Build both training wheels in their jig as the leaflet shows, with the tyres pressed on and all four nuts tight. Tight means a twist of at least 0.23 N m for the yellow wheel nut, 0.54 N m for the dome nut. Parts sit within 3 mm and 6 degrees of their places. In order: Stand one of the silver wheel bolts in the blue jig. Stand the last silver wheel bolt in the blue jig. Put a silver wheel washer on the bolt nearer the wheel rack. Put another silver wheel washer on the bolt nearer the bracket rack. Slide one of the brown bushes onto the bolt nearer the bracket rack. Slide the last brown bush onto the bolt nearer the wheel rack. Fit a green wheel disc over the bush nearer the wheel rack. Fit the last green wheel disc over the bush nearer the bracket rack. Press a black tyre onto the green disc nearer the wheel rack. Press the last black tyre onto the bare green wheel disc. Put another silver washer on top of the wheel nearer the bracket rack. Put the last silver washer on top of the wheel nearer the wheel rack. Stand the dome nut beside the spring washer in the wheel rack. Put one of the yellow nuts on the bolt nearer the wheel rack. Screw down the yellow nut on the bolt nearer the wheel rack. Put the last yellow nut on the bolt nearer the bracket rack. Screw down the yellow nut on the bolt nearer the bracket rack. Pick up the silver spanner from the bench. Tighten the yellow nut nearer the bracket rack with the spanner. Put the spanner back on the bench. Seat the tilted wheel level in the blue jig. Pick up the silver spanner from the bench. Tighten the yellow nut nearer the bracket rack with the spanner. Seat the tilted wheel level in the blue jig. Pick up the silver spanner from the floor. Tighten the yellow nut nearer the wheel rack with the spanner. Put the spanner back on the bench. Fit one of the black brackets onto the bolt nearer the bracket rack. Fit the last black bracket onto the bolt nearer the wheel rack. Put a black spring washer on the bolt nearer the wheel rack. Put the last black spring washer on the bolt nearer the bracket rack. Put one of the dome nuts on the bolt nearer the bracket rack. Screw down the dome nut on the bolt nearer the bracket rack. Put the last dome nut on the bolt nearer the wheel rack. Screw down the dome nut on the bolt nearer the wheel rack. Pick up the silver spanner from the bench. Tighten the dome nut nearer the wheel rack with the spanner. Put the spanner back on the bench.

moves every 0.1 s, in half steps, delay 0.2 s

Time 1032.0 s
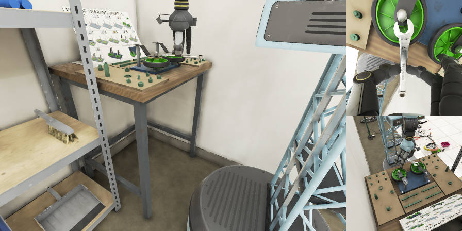C529 R510530453502599511520489597009t500481658i530594676m500514661r470595676e533355407

R494498499
R494498499
R494498499
R494500501
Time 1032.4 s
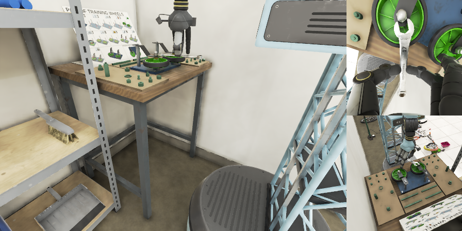C529 R509530452502599511520489597009t500481658i530594676m500514661r470595676e533355406

R494500501
R494498499
R496498499
hold
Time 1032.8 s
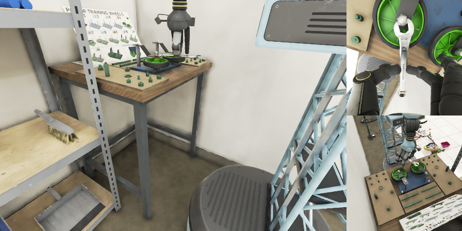C529 R508530452502599511520489597009t500481658i530594676m500514661r470595676e532355406

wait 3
R496498499
R492500498
R490500500502498498500
R492500500
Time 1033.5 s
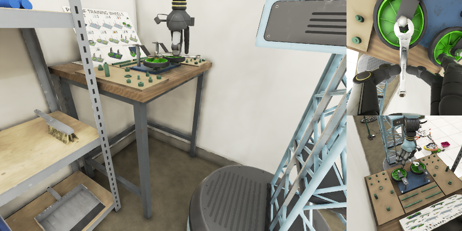C529 R507530452502599511520489597009t500481658i530594676m500514661r470595676e532355406

hold
hold
hold
hold
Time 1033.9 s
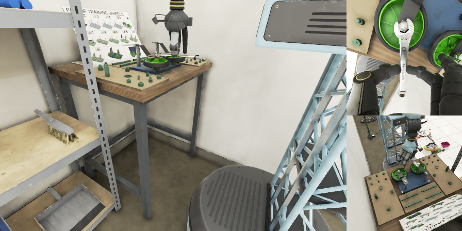C529 R506530453503599512519488597009t500481658i530594676m500514661r470595676e530356405

hold
R498498489500512500500
R495500483500522500500e493500486
R495500485
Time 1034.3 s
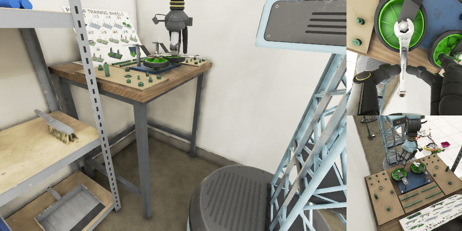C529 R506530452503599511522488597009t500481658i530594676m500514661r470595676e530356404

R499500496500506500500
hold
hold
R498498489500512500500
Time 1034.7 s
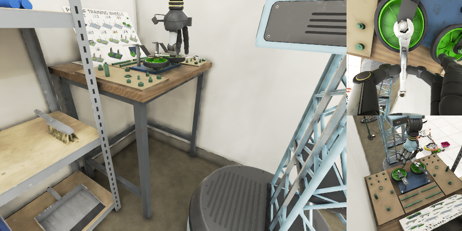C529 R505530450504599511529488595009t500481658i530594676m500514661r470595676e529356403

R495498483500522500500
R495498485500518500500
hold
R500500500
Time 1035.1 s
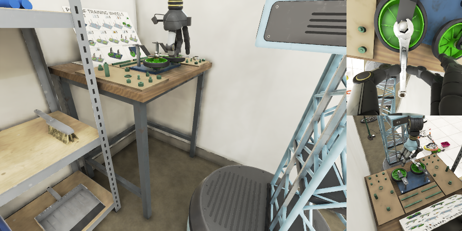C529 R505530448505599511539488592009t500481658i530594676m500514661r470595676e528356400

hold
hold
hold
R496498491500512500500
R493498482500522500500
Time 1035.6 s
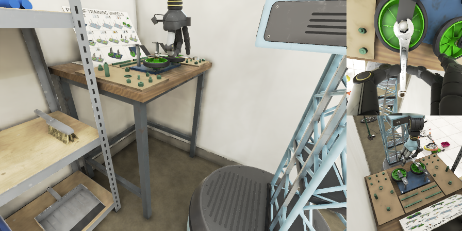C529 R505530448505599511539488591009t500481658i530594676m500514661r470595676e527356400

R493500484500518500500
hold
hold
hold
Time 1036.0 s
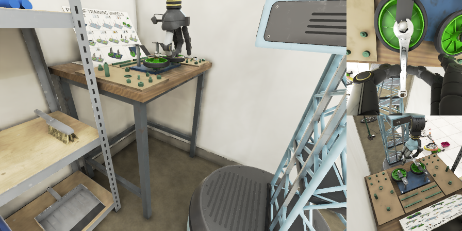C529 R504530445506599510548488587010t500481658i530594676m500514661r470595676e526356398

R494498491500512500500
R491498484500522500500
R491498486500518500500t500506497m500487491
R495500493500508500500
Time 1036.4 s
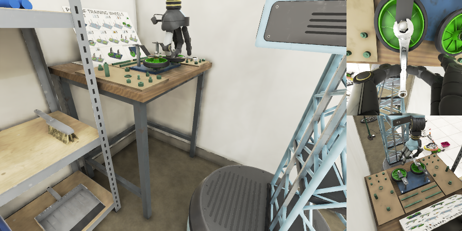C529 R503530445507599510552488584010t500481658i530594676m500514661r470595676e525356396

hold
hold
hold
R494498491500512500500
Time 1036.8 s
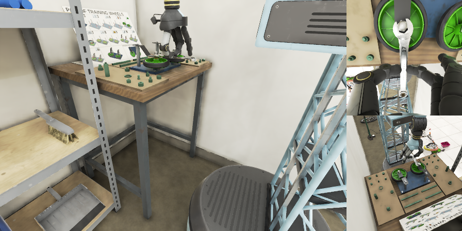C529 R503530443507599509557488581010t500481658i530594676m500514661r470595676e524357395

R489498485500522500500
R489500485500518500500
R493500493500508500500
hold
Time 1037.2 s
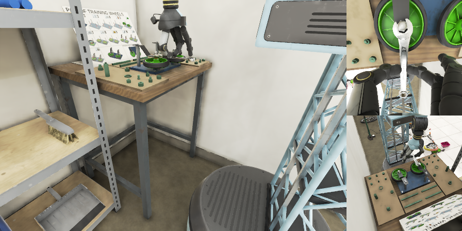C529 R502530442508599509564488576010t500482658i530594676m500515661r470595676e522357393

hold
R495500493500508500500
R494500491500512500500
R494500491500510500500
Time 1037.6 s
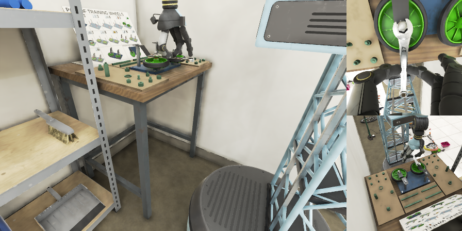C529 R501530441508599508566488574010t500482658i530594676m500515661r470595676e522357392

hold
hold
hold
R498498498
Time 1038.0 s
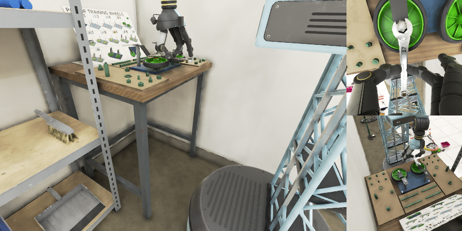C529 R501530440509599508569488571010t500482658i530594676m500515661r470595676e521357392

hold
hold
hold
hold
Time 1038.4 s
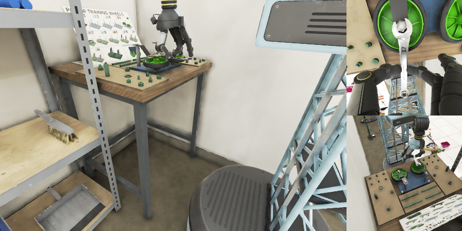C529 R501530441509599508569488571010t500482658i530594676m500515661r470595676e521357391

R493498493500506500500
R492498490500510500500
R492498490500510500500
hold
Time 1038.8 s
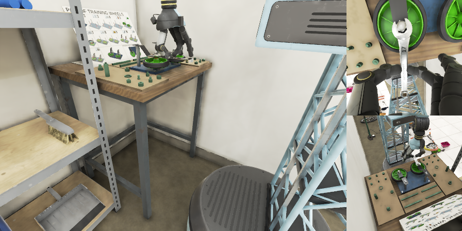C529 R500530440509599508571488569010t500482658i530594676m500516661r470595676e521358391

hold
hold
R500500500502492500500
R503498505502486500500
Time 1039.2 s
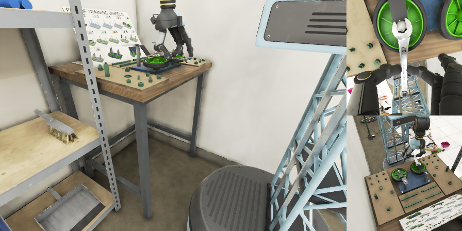C529 R500530440509599507573488568010t500482658i530594676m500516661r470595676e520358390

R504498503
R502498502500496502500
hold
hold
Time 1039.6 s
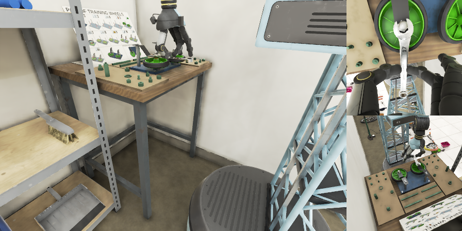C529 R501530440508599509568488572010t500482658i530594676m500515660r470595676e521357391

hold
R505500507500490500500
R510498512500482500500
R508498510500486500500
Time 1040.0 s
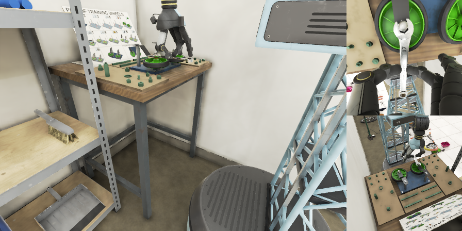C529 R501530441508599509566488574010t500482659i530594676m500515660r470595676e522357392

hold
hold
hold
hold
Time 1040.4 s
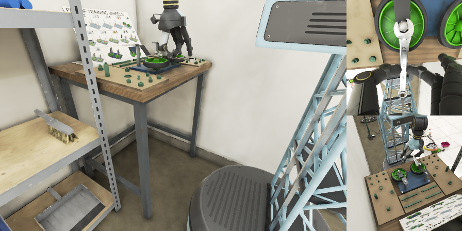C529 R502530442508599509562488578010t500481659i530594676m500514660r470595676e523357393

R502500502498498502500
R503500505495496503500
R505498505493496505500
R504498503493496507500
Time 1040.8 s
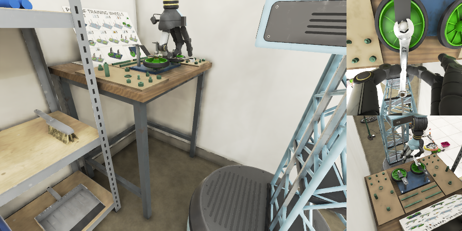C529 R502530443507599508561490579010t500481659i530594676m500514660r470595676e524356396

hold
R500498502498498502500
R498498500
hold
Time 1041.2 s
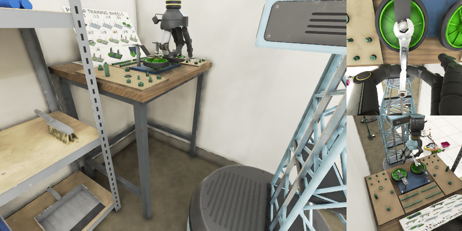C529 R502530443504600504559494580010t500481659i530594676m500514660r470595676e528356400

hold
R502496500
R502494500
R500494500
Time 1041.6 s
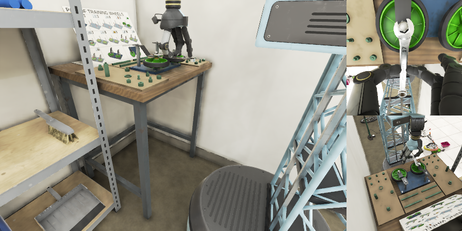C529 R502530443504600504559494580010t500481659i530594676m500514660r470595676e528356400

R500494498
hold
Rm500487493
hold
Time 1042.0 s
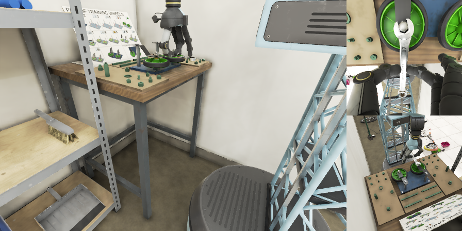C529 R503529443504600504559494580010t500481659i530594676m500514660r470595676e529355399

hold
R500494500
R504488499
R524486491498500502500
R544490484494500501500
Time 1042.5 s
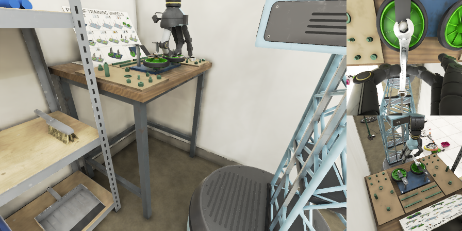C529 R503528443504600504559494580010t500481659i530594676m500514660r470595676e529354399

R537494487
hold
hold
hold
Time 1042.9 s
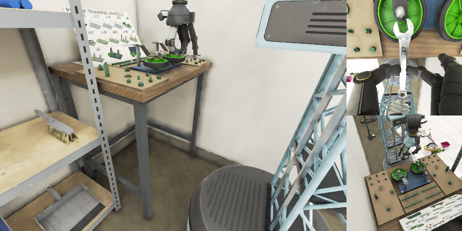C529 R509526441503600502559497581010t500481659i530594676m500514660r470595676e534352400

R502500502
R509500514500508500500
R522500533500522500500
R535500550500534500500
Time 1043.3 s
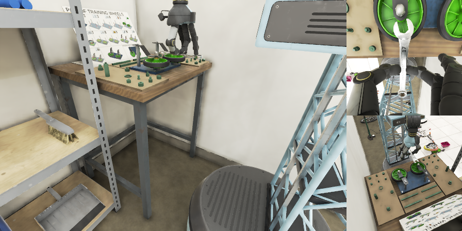C529 R509527441504600501559497580010t500481659i530594676m500514660r470595676e534352400

R540502555500536500500
R534502554500536500500
R528504555500534500500
R524506554500532500500
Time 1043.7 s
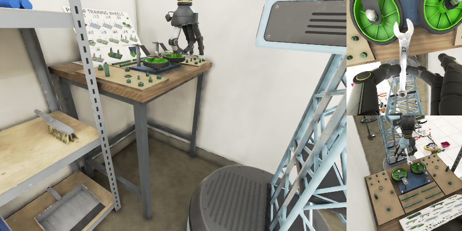C529 R516527450504600500576497565010t500481659i530594676m500514660r470595676e535354406

R521508555502532500500
R513506546502524500500t500507496m500488494
R497506534502512500500
R492506521
